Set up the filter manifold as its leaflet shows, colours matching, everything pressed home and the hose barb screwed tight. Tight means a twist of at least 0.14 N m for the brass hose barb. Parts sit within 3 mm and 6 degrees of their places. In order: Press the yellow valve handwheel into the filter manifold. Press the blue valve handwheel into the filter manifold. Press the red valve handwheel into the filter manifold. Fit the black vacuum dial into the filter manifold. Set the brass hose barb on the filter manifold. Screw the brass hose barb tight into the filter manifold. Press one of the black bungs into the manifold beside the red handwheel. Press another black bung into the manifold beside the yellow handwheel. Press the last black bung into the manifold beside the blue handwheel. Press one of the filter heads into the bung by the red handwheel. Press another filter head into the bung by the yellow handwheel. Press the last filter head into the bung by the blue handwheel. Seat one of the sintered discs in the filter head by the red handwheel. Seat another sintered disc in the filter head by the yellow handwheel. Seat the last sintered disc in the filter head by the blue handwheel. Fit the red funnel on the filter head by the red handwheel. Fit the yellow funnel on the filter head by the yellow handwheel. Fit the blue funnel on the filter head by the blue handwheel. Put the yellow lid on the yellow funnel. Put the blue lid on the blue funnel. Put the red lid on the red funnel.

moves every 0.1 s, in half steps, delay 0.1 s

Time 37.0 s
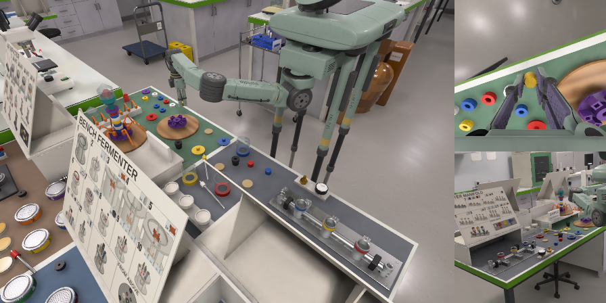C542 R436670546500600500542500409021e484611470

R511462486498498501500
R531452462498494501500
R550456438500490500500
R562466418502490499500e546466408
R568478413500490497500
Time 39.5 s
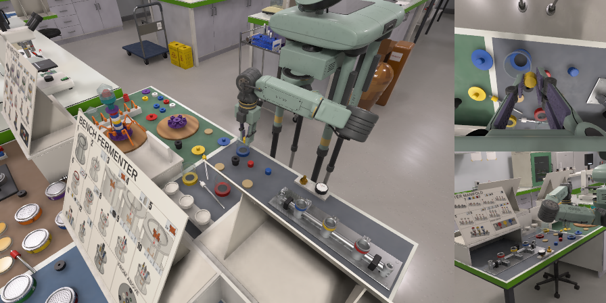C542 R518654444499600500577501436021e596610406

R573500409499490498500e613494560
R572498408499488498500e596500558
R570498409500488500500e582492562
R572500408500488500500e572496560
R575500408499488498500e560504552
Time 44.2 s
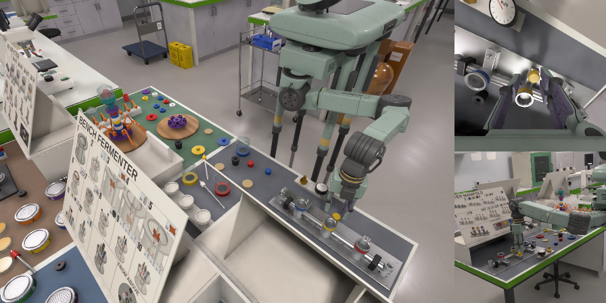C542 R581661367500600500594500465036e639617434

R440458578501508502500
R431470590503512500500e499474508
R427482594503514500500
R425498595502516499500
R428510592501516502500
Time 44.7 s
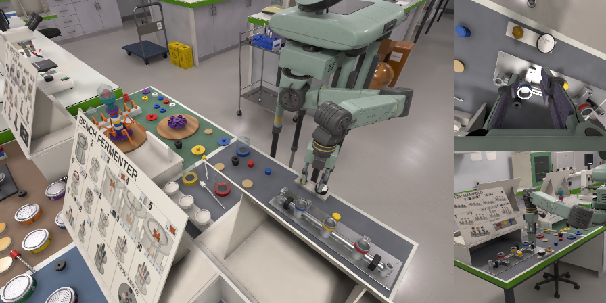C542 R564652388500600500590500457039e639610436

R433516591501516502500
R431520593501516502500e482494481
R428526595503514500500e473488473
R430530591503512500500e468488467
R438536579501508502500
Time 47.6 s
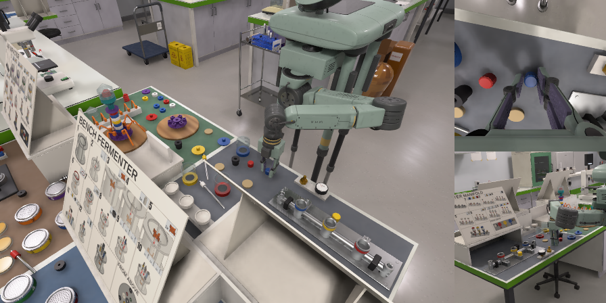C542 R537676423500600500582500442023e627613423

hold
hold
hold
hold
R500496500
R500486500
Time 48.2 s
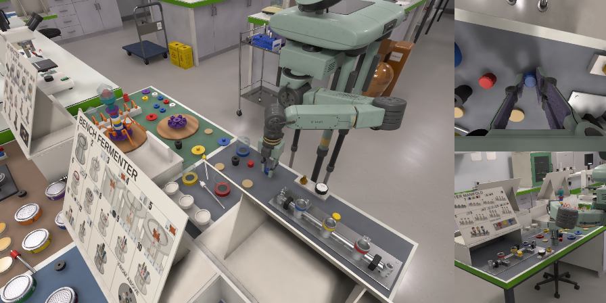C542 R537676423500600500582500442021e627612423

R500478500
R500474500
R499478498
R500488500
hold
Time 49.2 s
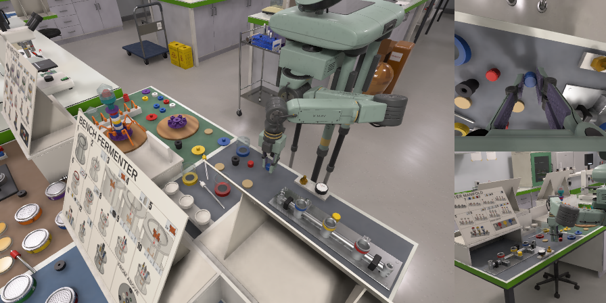C542 R537668422500600500582500442021e627610424

R537442441
R550450425e530496530
R557464418e527500527
R561480414e523508522
R562494411e521516516
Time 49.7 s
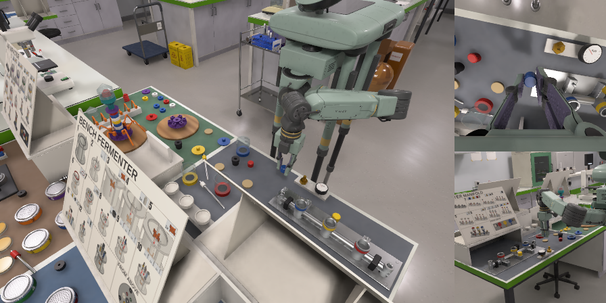C542 R549656405499600501582501442021e634609431

R562506411e514516511
R557514415
R550526428
R537534447
R522534469
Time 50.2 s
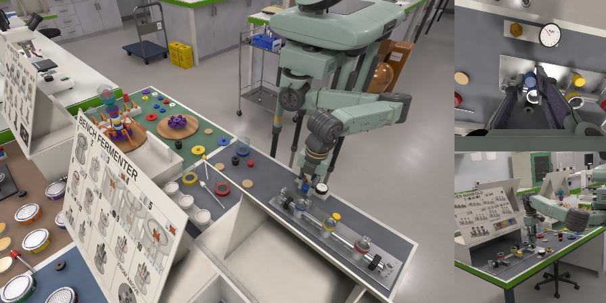C542 R563659384500600501582501442021e637614433

R510528487
R502518496
hold
hold
hold
R501504502
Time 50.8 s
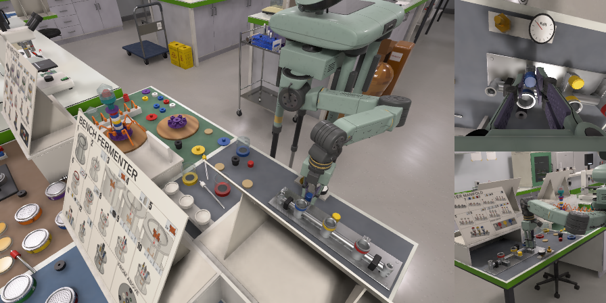C542 R565664381500600500582500442021e638617433

R501510502
R501512502
R498512501
R498514501
R500516500
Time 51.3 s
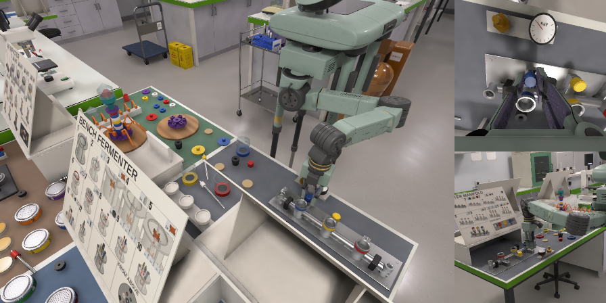C542 R565666382500600500582500442021e638618433

R500516500
R500514500
R500512500
R500510500
hold
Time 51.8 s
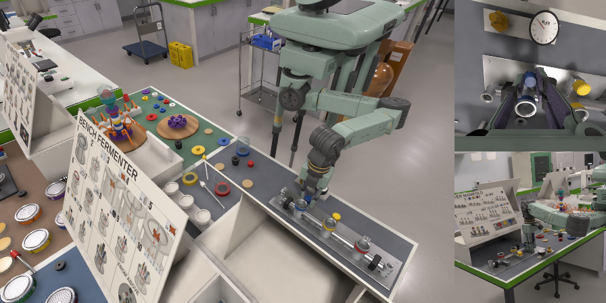C542 R565668382500600500582500442021e639619433

hold
R500506500
R498504501500500500514
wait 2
R500500500
hold
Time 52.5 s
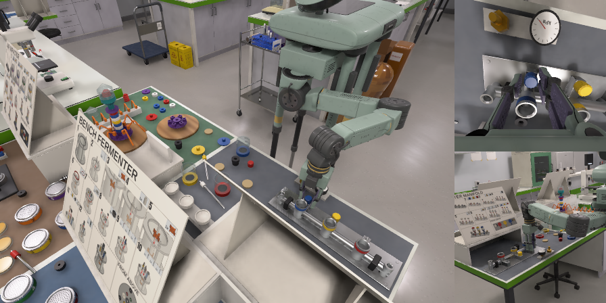C542 R565669382500600500582500442035e639620433

hold
R500496500
R500480500
R498462504
R487448516
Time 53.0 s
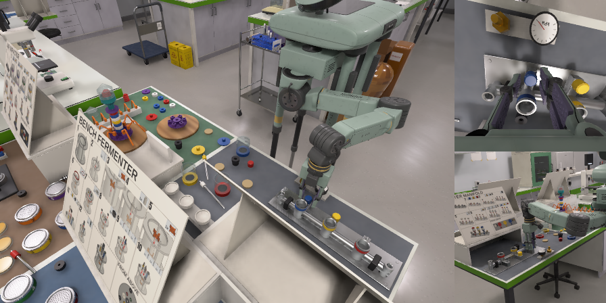C542 R565666382500600500582500442036e639619433

R472446528500498500504
R452450549500494500500
R438458569500490500500
R431470580500486500500
R432482581501482502500e474462487
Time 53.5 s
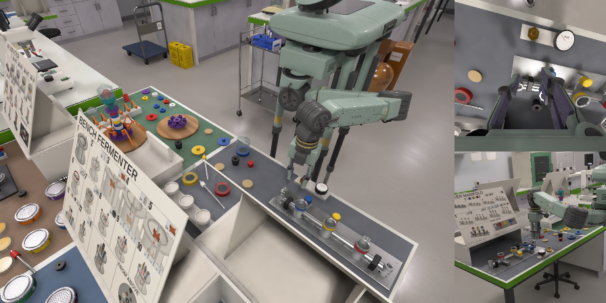C542 R554654394500600499584500446040e636611432

R430498585503478500500e472462484
R427512588503476500500e464466478
R426522586501476502500e457472473
R427526588501478502500e451476468
R432528584501482502500e444502453
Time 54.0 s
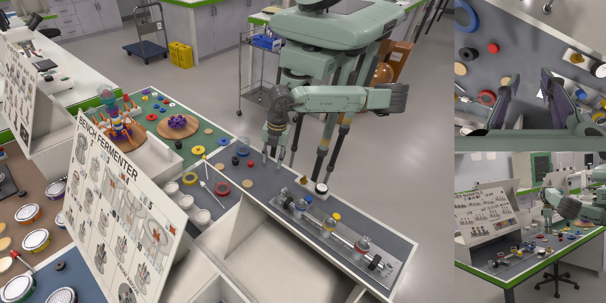C542 R536655416500600499593499464040e627601427

R432534578501484502500e434508448
R439538565501490502500
R452540552501494502500
R471534531
R487528513
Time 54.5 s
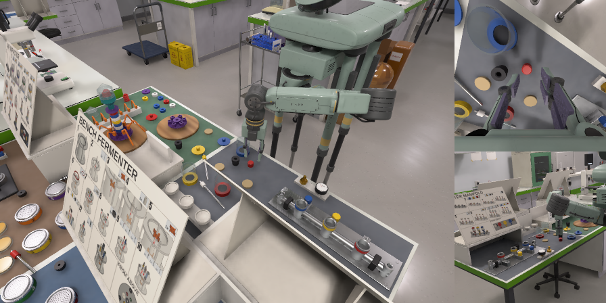C542 R521664433500600499596500474040e611599416

R495516504
R498506501
hold
hold
R500516497
R502532496
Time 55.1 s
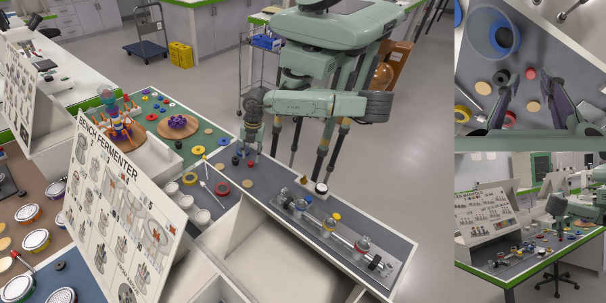C542 R520667434500600500596500474040e609600415

R500538497
R500532500
R500524500
R500516500
hold
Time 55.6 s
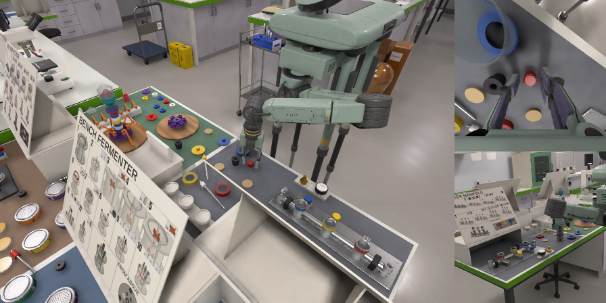C542 R521675434500600500596500474040e608604413

hold
R500500500
R500500500500500500474
hold
hold
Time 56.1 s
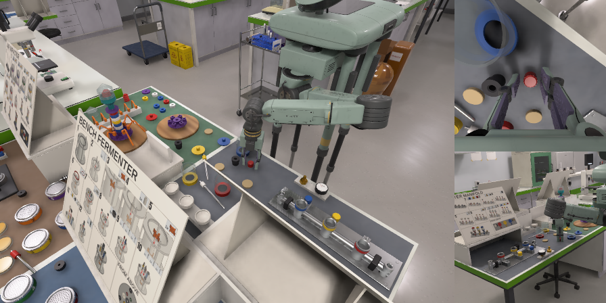C542 R520676434500600500596500474036e608604413

hold
hold
hold
hold
hold
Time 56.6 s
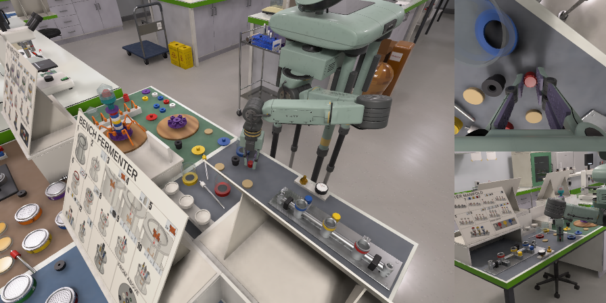C542 R520676434500600500596500473022e608604413

R500496500
R501486502
R502478499500500500490
R502472499
R500478500
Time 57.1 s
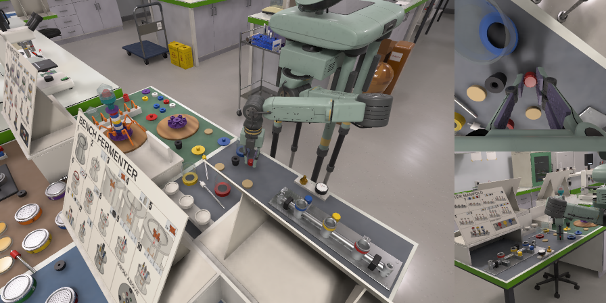C542 R521673434499600500596501474021e608603414

R500490500
R500498500
hold
hold
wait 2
R510488487
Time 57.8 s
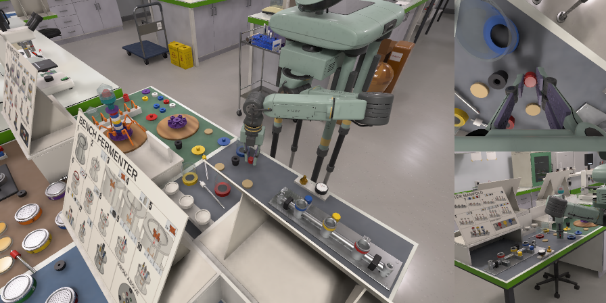C542 R521670434500600500596500473021e609602414

R524474473
R545468453
R561470435500498500500
R572474423502496499500e572514547
R575478418500496497500e564512546
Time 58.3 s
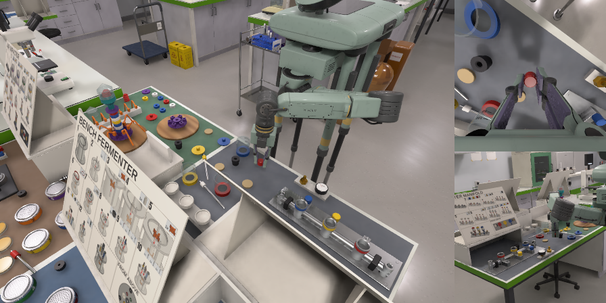C542 R531664423499600500597501474021e620604420

R577480417499496498500e555512545
R580480414499494498500
R578480415499492498500
R574482416499492498500
R574486416499494498500
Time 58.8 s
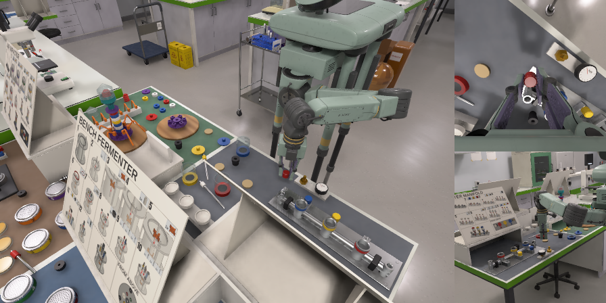C542 R551658401499600501598501479021e634608432

R574488419499494498500
R574490419499492498500
R575494415499492498500
R576500412499494498500
R579502410499494498500e500500500
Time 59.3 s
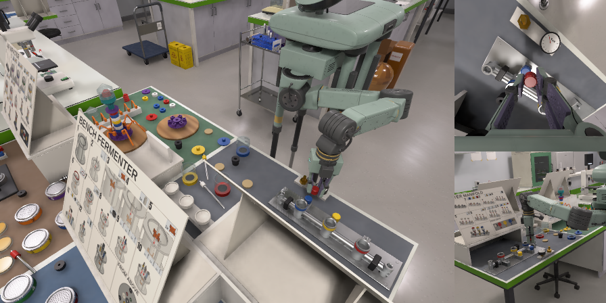C542 R570656380499600501599501485021e639612436

R578502413496494498500e496500495
R578502415496494498500
R577508417
R574514419499496498500
R563518425
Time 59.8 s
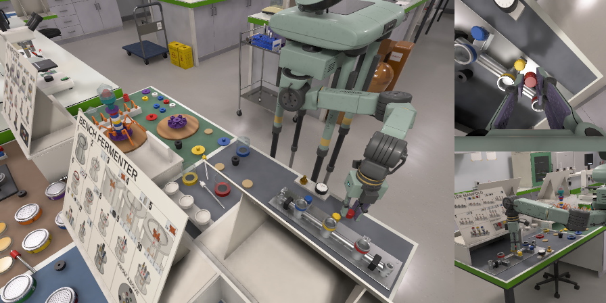C542 R591657358499600501599501490021e638613434

R550522438
R531526459
R516526479
R505518491
hold
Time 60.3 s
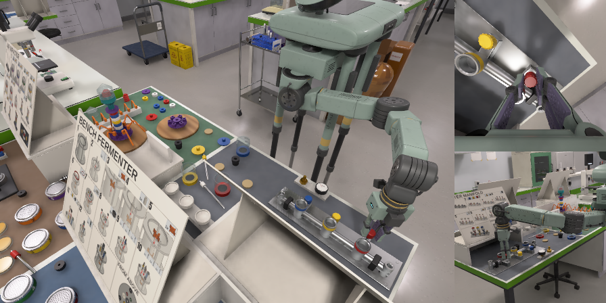C542 R601663346500600500600500491021e634616429

hold
hold
R498506501
R498512501
R498514501
R500512500
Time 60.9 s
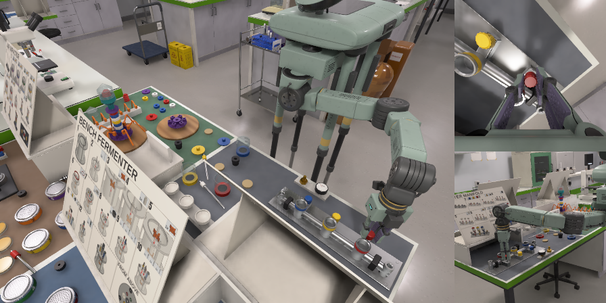C542 R600665346500600500600500491021e635617429

R501514502
R501518502
R500518500
R500514500
R501510502
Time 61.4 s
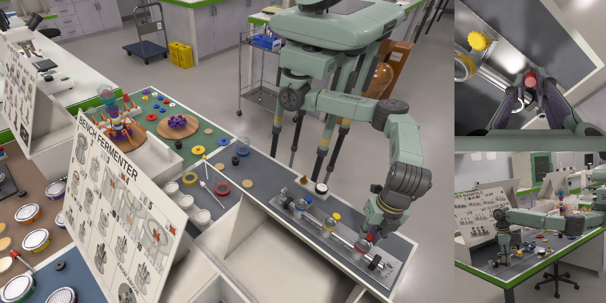C542 R600668346500600500600500491021e635619429

R501510502
hold
hold
R501506502
R500502500502500499515
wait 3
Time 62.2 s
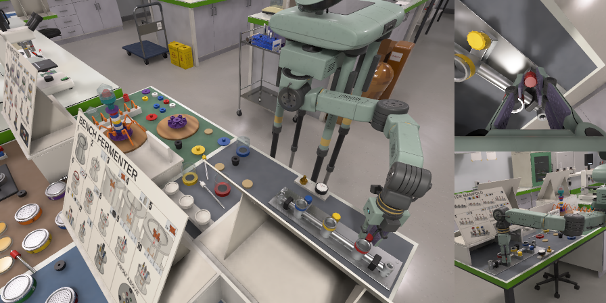C542 R600668346500600500600500491021e635619429

hold
R500500500500500500500
hold
hold
R498496501
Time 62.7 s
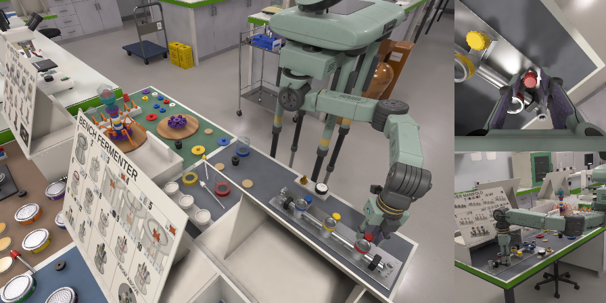C542 R601669346500600500600500491036e635619429

R498480501
R500462503
R496448514
R487444531500498500520
R477444557500492500500
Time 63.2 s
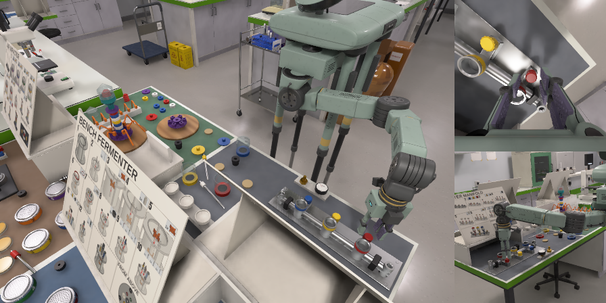C542 R600660348500600500600500491036e635616430

R471448578500484500500
R462462593501478502500
R459478598501476502500
R460496600503474500500
R460508600503474500500
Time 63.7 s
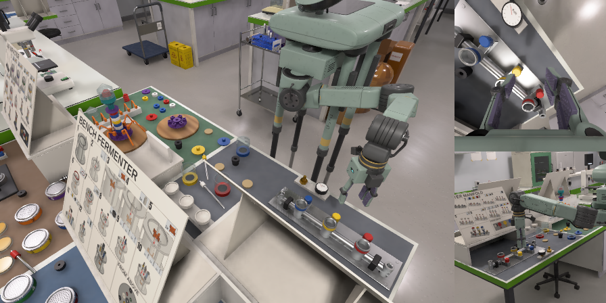C542 R591651370500600499600500507056e642610441

R460520597503476500500
R461528594501480502500
R468534575501486502500
R476540559503492503500
R485538533e507508512
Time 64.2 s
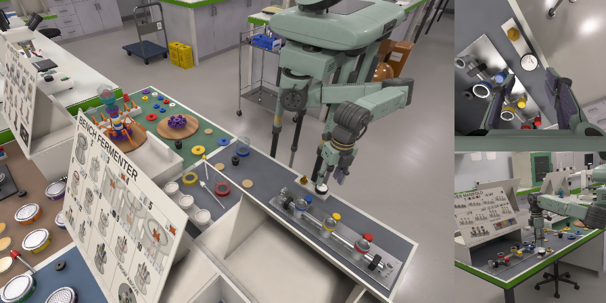C542 R582657393500600499597500524056e648609452

R494530515e504508505
R498518504
hold
hold
hold
R502516499
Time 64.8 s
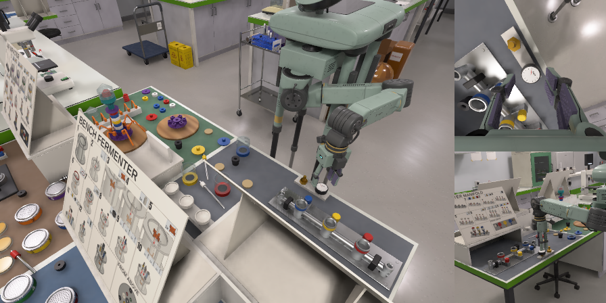C542 R580662396499600500597501525056e650612453

R503534497
R502538499
R500530500
R500522500
R500514500
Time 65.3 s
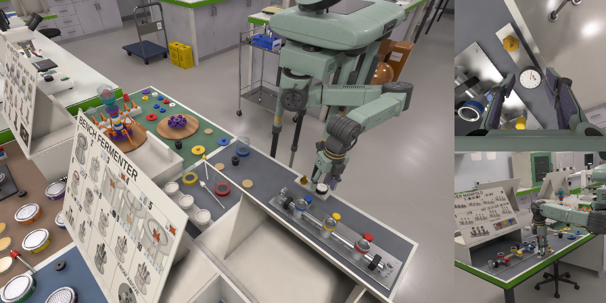C542 R581669396499600500597501525056e650615453

R500508500
hold
hold
R500500500500500500478
hold
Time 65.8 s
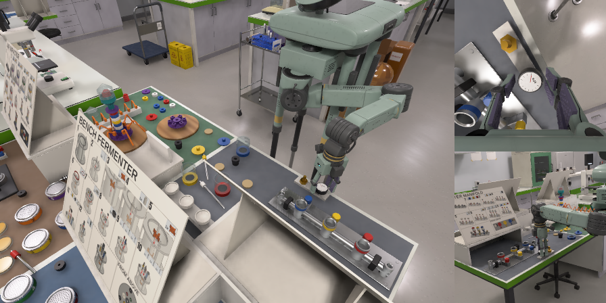C542 R581671396499600500597501525056e651616453

hold
hold
hold
hold
hold
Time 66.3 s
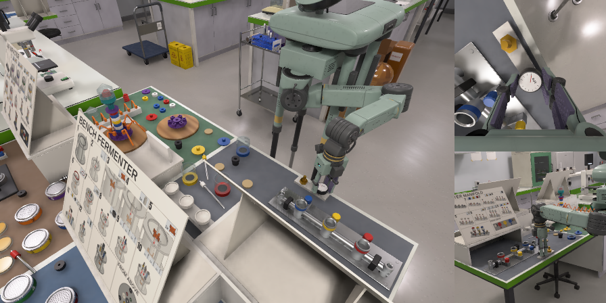C542 R581671396499600500597501525042e651616453

R500500500500500500490
R500498500
R499488498
R497476500
R497468500
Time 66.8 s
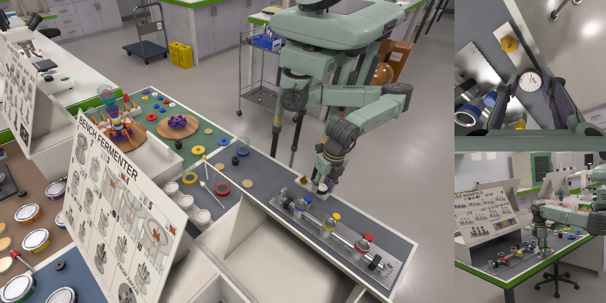C542 R581670396499600500597501525042e651616453

R498466501
R498478501
hold
R500500500
hold
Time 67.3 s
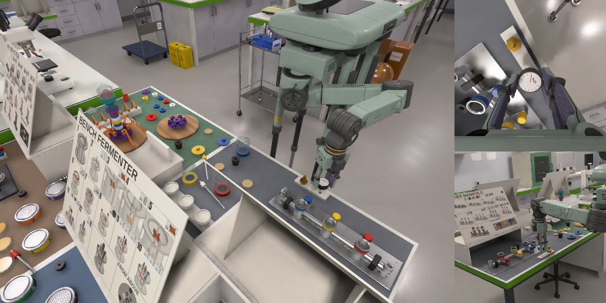C542 R580664396499600500597501525042e650613453

hold
hold
R504484489
R509466477
R518452452
R524446429
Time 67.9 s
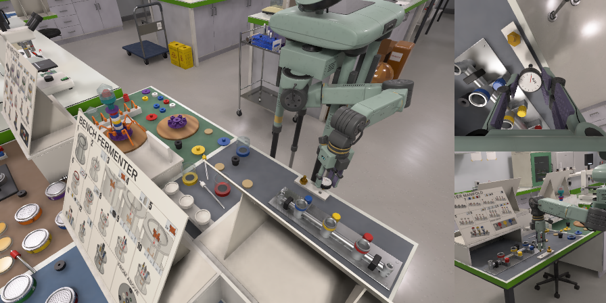C542 R582660393499600500597501525042e649611452

R530446411
R532456407499500498500
R536466401
R537476400
R537486397
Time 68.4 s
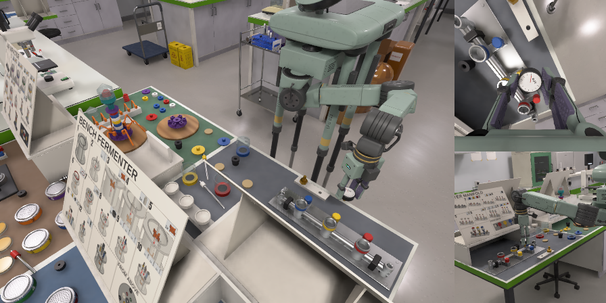C542 R590648369499600501597501525042e642607442

R536492396
R537498397
R539504396
R539512396
R537522403
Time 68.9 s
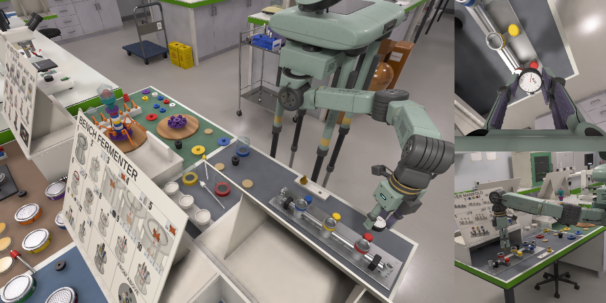C542 R599647343499600501597501525042e629608427

R531528415
R524532434
R514530460
R508528478
R504518492
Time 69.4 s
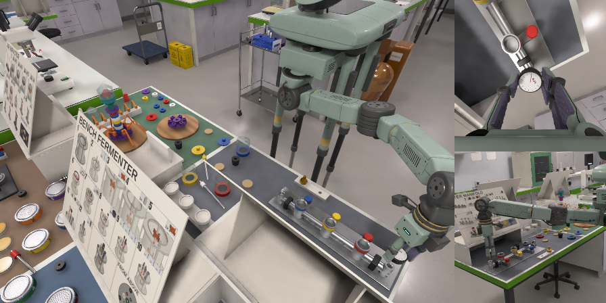C542 R605654326499600500597501525042e614611414

hold
hold
hold
hold
R500506500
R499512498
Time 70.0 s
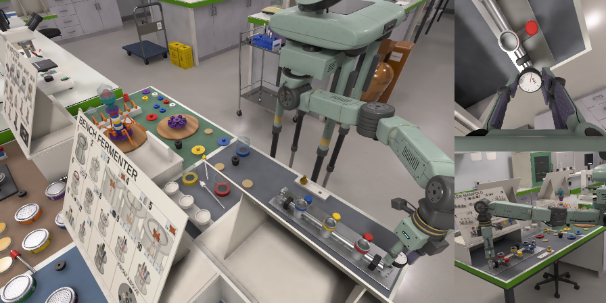C542 R606656325500600500597500525042e613612413

R499516498
R499516498
R500516500
R500516500
R500516500
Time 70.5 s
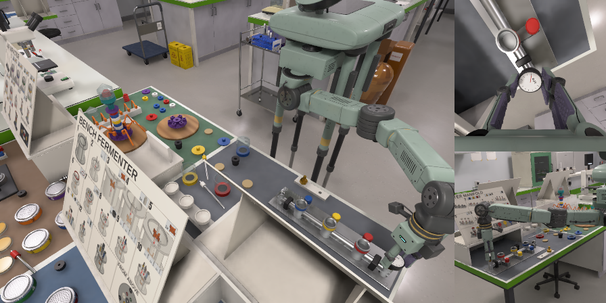C542 R605660325500600500597500525042e614614413

R500514500
hold
R500510500
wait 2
R500506500
R500504500502500499515
R500502500502500499513
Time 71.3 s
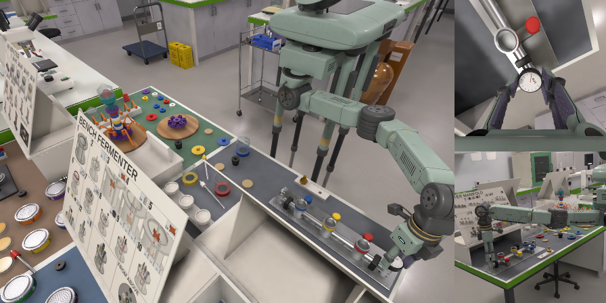C542 R605661325499600500597501525042e615615414

hold
hold
R500496500
R500482500
R498464504500498500500
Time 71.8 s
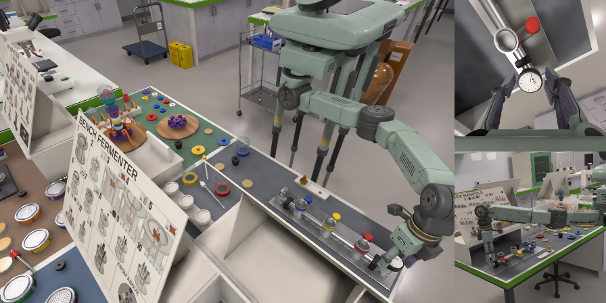C542 R605661325500600500597500525055e614615413

R491454518500492500500
R484454534500482500500
R476460550500472500500
R473466561500466500486
R469472567500464500500
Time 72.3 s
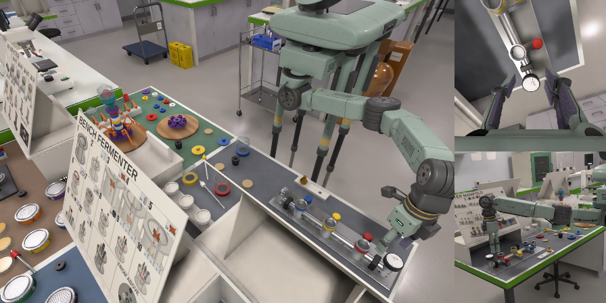C542 R601650333500600500592500539055e619609418

R468476568501462502500
R466482569501460502500
R467484571501460502500
R470488571501462502500
R471494572503462503500e530478543
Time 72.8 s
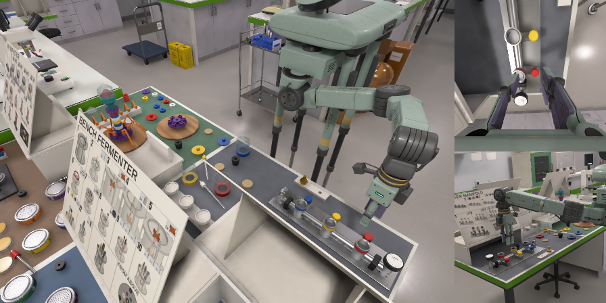C542 R593644351501600499573500568041e631605429

R470502571504462502500e526484538
R467508571503462500500e525488537
R466512572501460502500
R467514571501462502500
R470516571501462502500
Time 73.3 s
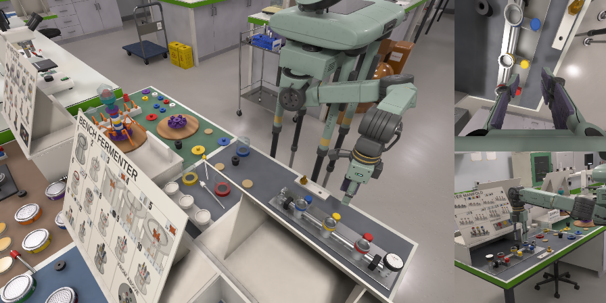C542 R585646369500600499546501589041e638601440

R467516571501462502500
R467518571501460502500
R469518569501462502500e515502524
R472522570501460502500e518518519
R472522567501462502500e515512519
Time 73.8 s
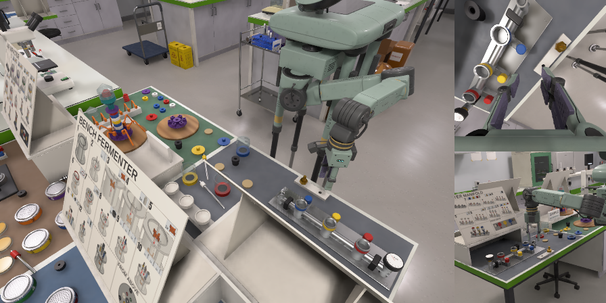C542 R577650388501600499513501599041e643598448

R471526565501462502500
R471530565503462500500
R474534560503462500500e512518508
R479536553501466502500e513530503
R485536535501478502500e511526501
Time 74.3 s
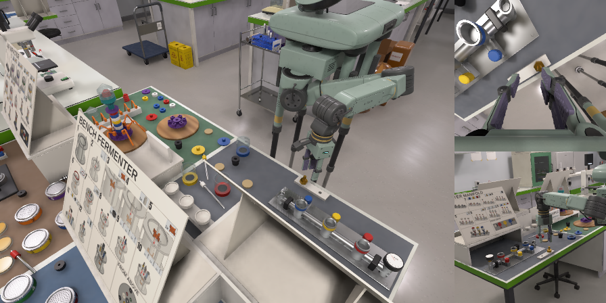C542 R570658404501600500479500598041e645600453

R491526518e504510499
R496516508e500506497
R500506503500500500500e502504499
Re501502502
hold
